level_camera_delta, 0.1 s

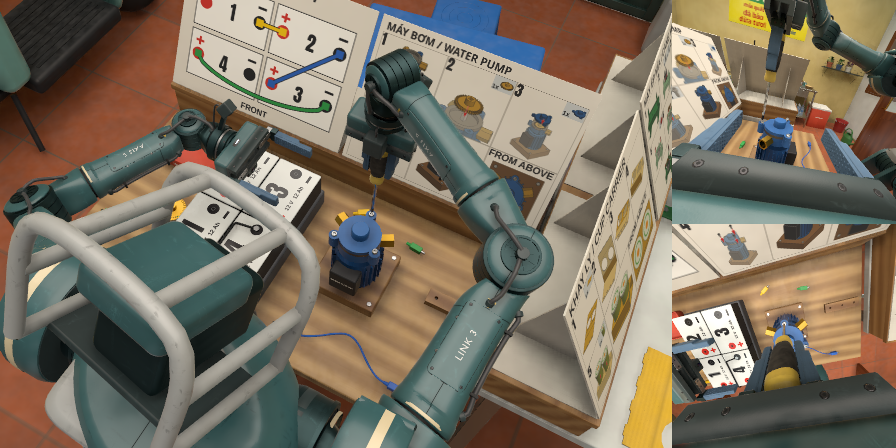R 99 847 635, 0 100 1, 88 0 -47, 29. L -54 919 667, 88 0 -47, -47 0 -88, 110. Base. Camera 1163, 3 85 52, 100 -3 0

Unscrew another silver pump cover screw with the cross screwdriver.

R500497500500500500471 L500500500500500500500
